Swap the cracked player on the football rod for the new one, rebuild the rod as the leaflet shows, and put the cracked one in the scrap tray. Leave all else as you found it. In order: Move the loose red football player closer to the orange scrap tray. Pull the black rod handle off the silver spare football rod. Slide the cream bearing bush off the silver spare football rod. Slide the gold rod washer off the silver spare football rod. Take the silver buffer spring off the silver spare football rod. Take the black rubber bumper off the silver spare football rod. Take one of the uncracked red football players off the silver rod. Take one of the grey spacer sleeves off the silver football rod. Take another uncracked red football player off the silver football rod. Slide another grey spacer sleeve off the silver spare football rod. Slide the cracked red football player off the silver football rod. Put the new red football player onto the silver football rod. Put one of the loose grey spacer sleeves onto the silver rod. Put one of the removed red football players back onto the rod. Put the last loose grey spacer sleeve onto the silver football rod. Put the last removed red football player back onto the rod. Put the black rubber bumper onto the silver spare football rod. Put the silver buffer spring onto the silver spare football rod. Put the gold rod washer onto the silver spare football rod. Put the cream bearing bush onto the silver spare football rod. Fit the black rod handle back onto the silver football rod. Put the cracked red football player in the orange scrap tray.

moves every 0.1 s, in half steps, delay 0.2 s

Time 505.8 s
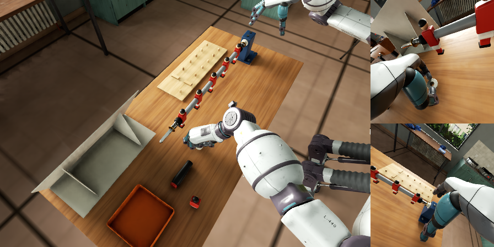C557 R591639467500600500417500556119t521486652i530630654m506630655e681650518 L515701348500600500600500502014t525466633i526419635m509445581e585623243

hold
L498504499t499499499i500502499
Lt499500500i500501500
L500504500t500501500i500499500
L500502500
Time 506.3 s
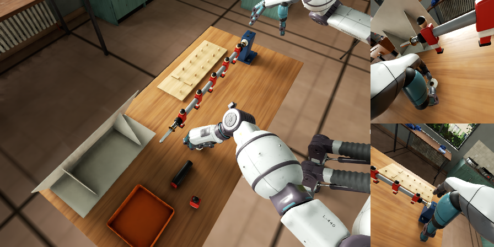C557 R591639467500600499417500556119t521486652i530630654m506630655e681650518 L515702348500600500600500502014t524466633i526419635m509445582e585623243

L500490500t501502500i500498500
L501470498
L498450495503498497500t500505500i499494500m500500503
L496442490508494490500t499503500m500501506
L487450478515486478500m500500507
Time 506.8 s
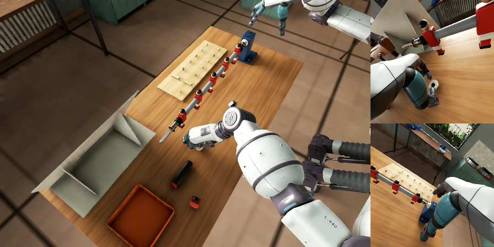C557 R591639467500600499417500556119t521486652i530630654m506630655e681650518 L515698348500600500600500502017t525469633i526417635m509445582e585623242

L483462467523480468500m500500507
L479470460528478462500
L476474458531476459500m500500503
L473474459532476457500
L470478462530474458500
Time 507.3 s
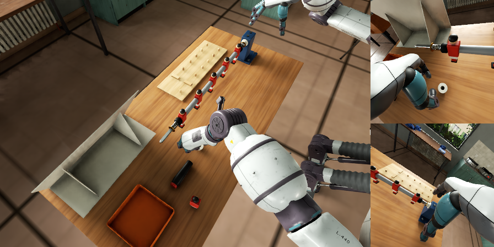C557 R591639467500600499417500556119t521486652i530630654m506630655e681650518 L513687341523595519596474514022t524471633i525412635m509446592e589624238

L466480465530474458500
L463482468531476459500
L460486471531476459500e484498513
L456488474530474458500e479496520
L451490478530474458500
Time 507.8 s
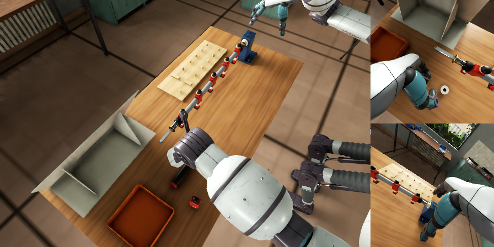C557 R591639467499600499417500556119t521486652i530630654m506630655e681650518 L505681334547572551574436521022t524471633i525412635m509446593e590624238

L446492483531476459500
L443496486531476461500
L440498489529474460500
L436498492529474460500
L437498497531476461500
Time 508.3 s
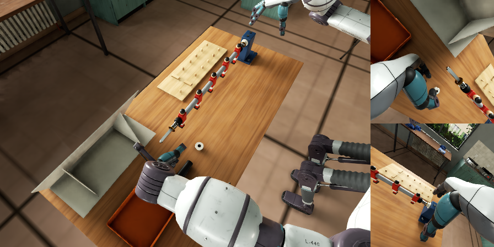C557 R591639467500600500417500556119t521486652i530630654m506630655e681649518 L492678330553535577541410514022t524471633i525412635m509446593e582622246

L447500503527478465500
L461502511522482472500
L485500526514488482500
L508498546508494490500
L523498561
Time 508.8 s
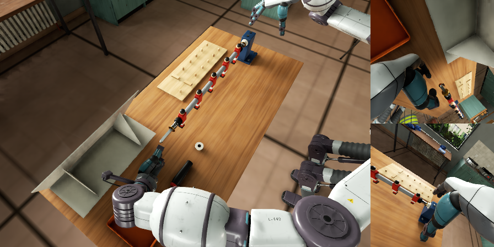C557 R591639467500600500417500556119t521486652i530630654m506630655e681649518 L479676332543502590510401497022t524471633i525412635m509446593e571624261

L529498567
L531498568
L529498567e509500488
L524500554
L517500539
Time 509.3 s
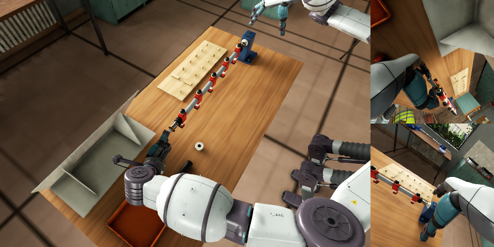C557 R591639467500600499417500556119t521486652i530630654m506630655e681649518 L485676348541499591508400495022t524471633i525412635m509446593e571624260

L509500521
hold
hold
hold
Lt501496500i501504500
Lt501495500i501505500
